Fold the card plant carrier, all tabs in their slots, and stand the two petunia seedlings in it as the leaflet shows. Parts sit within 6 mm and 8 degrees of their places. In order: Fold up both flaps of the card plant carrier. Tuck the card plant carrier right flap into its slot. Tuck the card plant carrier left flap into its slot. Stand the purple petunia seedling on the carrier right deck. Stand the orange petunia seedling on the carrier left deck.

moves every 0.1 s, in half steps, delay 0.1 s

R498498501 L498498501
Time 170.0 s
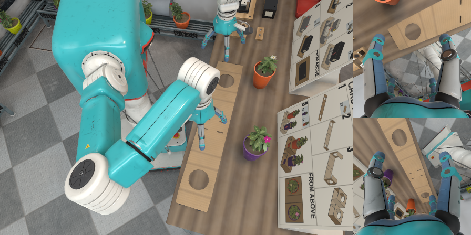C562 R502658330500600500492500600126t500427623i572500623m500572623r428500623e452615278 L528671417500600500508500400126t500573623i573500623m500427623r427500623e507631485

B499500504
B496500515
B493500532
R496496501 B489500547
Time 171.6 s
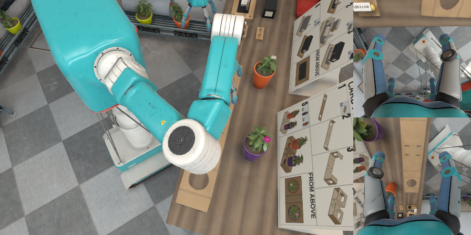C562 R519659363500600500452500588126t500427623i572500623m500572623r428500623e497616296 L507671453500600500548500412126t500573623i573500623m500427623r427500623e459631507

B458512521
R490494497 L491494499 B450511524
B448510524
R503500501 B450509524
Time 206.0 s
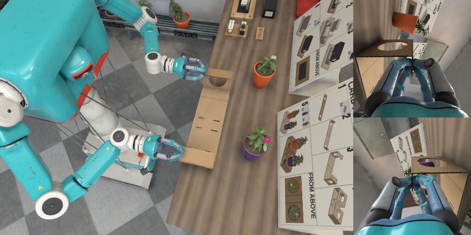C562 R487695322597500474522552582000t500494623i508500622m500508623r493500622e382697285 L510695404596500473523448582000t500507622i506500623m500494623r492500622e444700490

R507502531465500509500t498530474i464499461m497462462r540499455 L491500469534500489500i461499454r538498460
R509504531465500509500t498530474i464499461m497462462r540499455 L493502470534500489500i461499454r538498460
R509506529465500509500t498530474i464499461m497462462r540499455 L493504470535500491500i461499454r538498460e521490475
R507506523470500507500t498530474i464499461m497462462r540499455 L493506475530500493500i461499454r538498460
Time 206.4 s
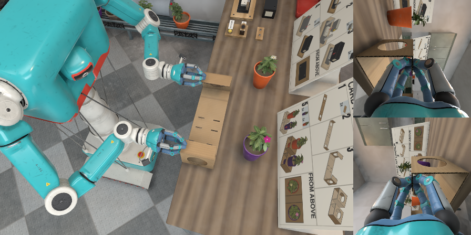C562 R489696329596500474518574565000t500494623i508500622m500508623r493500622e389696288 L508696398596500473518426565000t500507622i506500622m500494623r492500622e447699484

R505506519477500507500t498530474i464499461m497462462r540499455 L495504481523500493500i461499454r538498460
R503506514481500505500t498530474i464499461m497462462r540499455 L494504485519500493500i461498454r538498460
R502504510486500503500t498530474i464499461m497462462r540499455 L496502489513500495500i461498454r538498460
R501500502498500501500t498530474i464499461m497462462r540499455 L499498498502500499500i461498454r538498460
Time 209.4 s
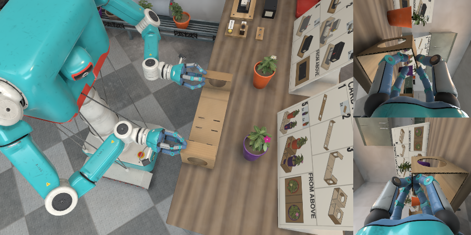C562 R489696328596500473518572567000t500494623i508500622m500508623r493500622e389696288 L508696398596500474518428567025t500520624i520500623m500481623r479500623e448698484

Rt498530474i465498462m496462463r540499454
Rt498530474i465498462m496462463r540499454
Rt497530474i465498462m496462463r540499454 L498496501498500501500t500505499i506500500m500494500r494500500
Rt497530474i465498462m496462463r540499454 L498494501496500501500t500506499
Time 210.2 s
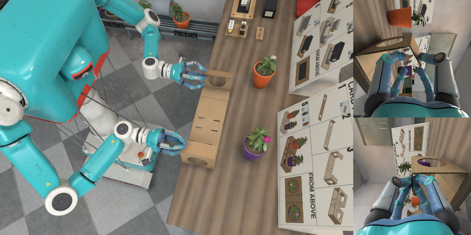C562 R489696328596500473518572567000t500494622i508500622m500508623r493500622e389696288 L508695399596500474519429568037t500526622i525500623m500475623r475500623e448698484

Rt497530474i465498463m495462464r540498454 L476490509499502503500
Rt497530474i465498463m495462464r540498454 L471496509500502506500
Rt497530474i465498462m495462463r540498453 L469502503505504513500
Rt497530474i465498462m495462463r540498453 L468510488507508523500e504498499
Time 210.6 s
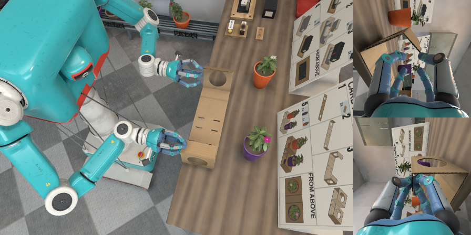C562 R489696328596500473518572567000t500494622i508500622m500508623r493500622e389696288 L504694400596503473521429568037t500525623i525500623m500475623r475500623e446699486

Rt497529474i465498462m495463463r540498453 L471518474509510529500
Rt497529474i465498462m495463463r540498453 L478526463510512533500
Rt497529474i465498463m495463464r540498454 L488530457513512534500
Rt497529475i465498463m495463464r540498454 L500534455513512536500
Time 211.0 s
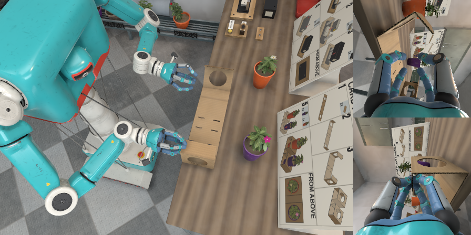C562 R489696328596500473518572567000t500494622i508500622m500508623r493500622e389696288 L498699395591524467540431561037t500525623i525500623m500475623r475500623e447699484

Rt497529475i465498463m495463464r540498454 L512534457513510534500
Rt497529475i465498463m495463464r540498454 L523534459514508531500
Rt497529474i465498463m495463463r540498453 L532530465513508529500
Rt497529474i465498463m495463464r540498453 L538524471512510526500
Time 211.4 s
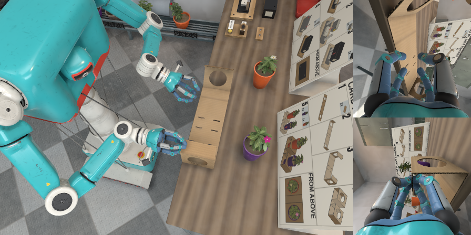C562 R488696328596500473518572567000t500494622i508500622m500508623r493500622e389696288 L500708386580549464561438550037t500525623i525500623m500475623r475500623e452696475

Rt497529474i465498463m495463464r540498453 L538518477510508520500
Rt497529474i465498463m495463464r540498453 L533512486505504513500
Rt497529474i465498463m495463464r540498453 L521508494503502507500
Rt497529474i465498463m495463464r540498453 L512506498
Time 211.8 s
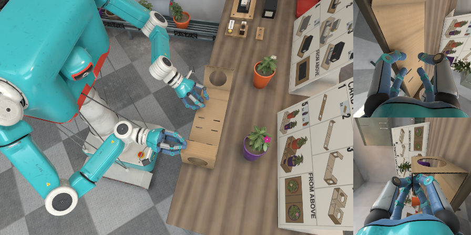C562 R489696328596500473518572567000t500494622i508500622m500508623r493500622e389696288 L507713380569563464572445543037t500525623i525500623m500475623r475500623e458691470

Rt497529474i465498463m495463464r540498453 L506504498501500502500
Rt497529474i465498463m495463464r540498453 L502504499
Rt497529474i465498463m495463464r540498453 L500506500
Rt497529474i465498463m495463464r540498453
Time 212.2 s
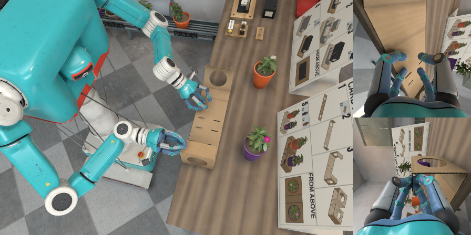C562 R488696328596500473518572567000t500494622i508500622m500508623r493500622e389696288 L509714380568564465573446542036t500525623i524500623m500476623r475500623e458690469

Rt497529474i465498463m495463464r540498453
Rt497529474i465498463m495463464r540498453 Li503500501m500498501
Rt497529474i465498463m495463464r540498453
R501496504496500500500t497529475i465498464m495463464r540498453 Lm500497501
R502496510490500502500t497529475i465498464m495463464r540498453 Li504500501
R504494516482500504500t497529475i465498464m495463464r540498453
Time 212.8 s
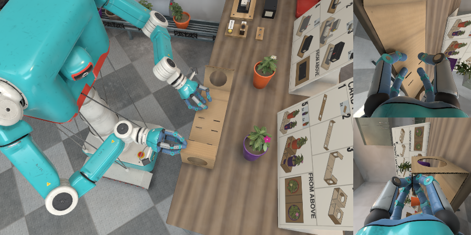C562 R489695328596500473518573565000t500494622i508500622m500508623r493500622e390696288 L509714380568564465573446542035t500525623i523500622m500477622r475500623e458690469

R506492521475500507500t497529475i466498464m495463464r540498453 Lm500496502
R505494526470500507500t497529475i466498464m494463464r540498453 Li505500502
R506496532467498508500t497529475i466498464m494463464r540498453
R507498531465498509500t497529475i466498464m494463464r540498453 Lm500495502
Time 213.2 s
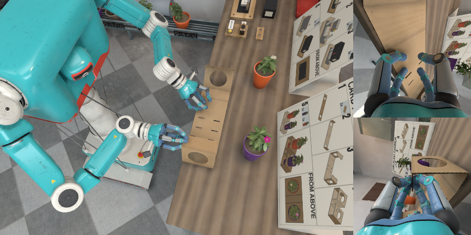C562 R490695333596500473514585550000t500494622i508500622m500508623r493500622e394695290 L509714380568564464573446542035t500525623i523500623m500477623r475500623e458690469

R509500531464500507500t497529475i466498464m494463464r540498453 Li506500502
R507502531462500508500t497529475i466498464m494463464r540498453
R507502531463500510500t497529475i466498464m494463464r540498453 Lm500494502
R509506529465498509500t497529475i466498464m494463464r540498453 Li507500502
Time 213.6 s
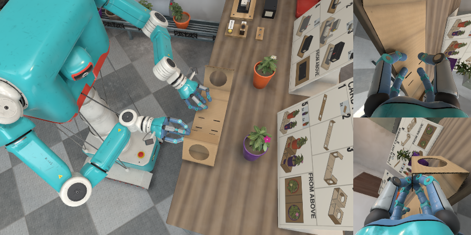C562 R492696340596500473507597525000t500494622i508500622m500508623r493500622e400694293 L509714380568564464573446542035t500525623i523500623m500477623r475500623e458690469

R509508531465498509500t497529475i466498464m494463464r540498453
R507510530465500509500t497529475i466498464m494463464r540498453e530490519 Lm500493502
R507512530465500509500t497529475i466498464m494463465r540498453 Li507500502
R506514528463498510500t497529475i466498465m494463465r540498453 Li508500502m500492502
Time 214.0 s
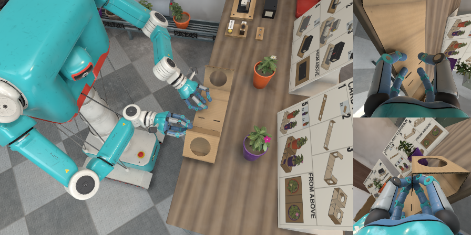C562 R494699347596500473500600499000t500494622i508500622m500508623r493500622e406693298 L509714380568564465573446542035t500525623i523500623m500477623r475500623e458690469

R505516526463498510500t497529475i466498465m494463465r540498453
R505518524465500509500t497529475i466497465m494463465r540498453
R507520523465500509500t497529475i466497465m494463465r540498453 Li508500502m500492502
R506522521465498509500t497529475i466497465m494463465r540498453
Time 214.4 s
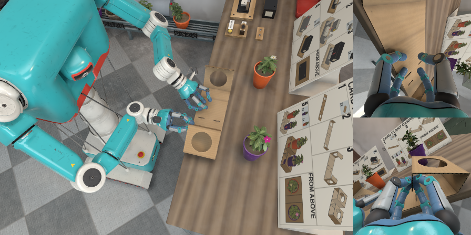C562 R495703352596500473492596472000t500494622i508500622m500508623r493500622e411692302 L509714380568564465573446542035t500525623i524500623m500476623r475500623e458690469

R503522518467498508500t497529475i466497464m494463465r540498453 Li509500503m500491502
R501520515469500507500t497529475i466497465m494463465r540498453
R500518513471500509500t497529475i466497465m494463465r540498453
R500516511475498507500t497529475i466497465m494463465r540498453 Li509500502
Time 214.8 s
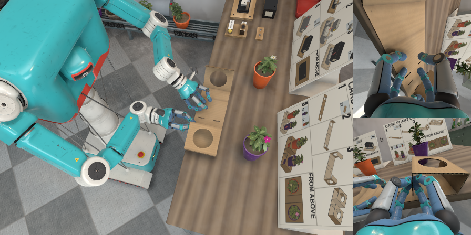C562 R496708355596500473486585450000t500494622i508500622m500508623r493500622e414691306 L509714380568564465573446542036t500525623i524500623m500476623r475500623e458690469

R501514508481498505500t497529475i466497465m494463465r540498453
R500508506486498503500t497529475i466497465m494463465r540498453
R500502504t497529475i466497465m494463465r540498453 Li509500502
R499498503496500501500t497529475i466497465m494463465r540498453
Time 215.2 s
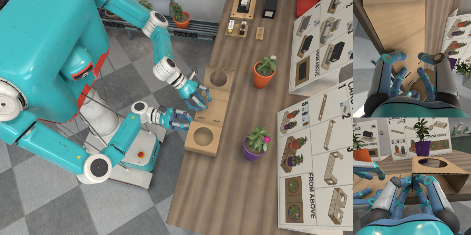C562 R497712357596500473483578439000t500494622i508500622m500508623r493500622e415691308 L509714380568564464573446542036t500525623i524500623m500475623r475500623e458690469

R498496501498500501500t497529475i466497465m494463465r540498453
Rt497529475i466497465m494463465r540498453
R498498501t497529475i466497465m494463465r540498453
R499502503496498501500t497529475i466497465m494463465r540498453 Li510500502m500491501
R499504503492498501500t497529475i466497465m494463465r540498453
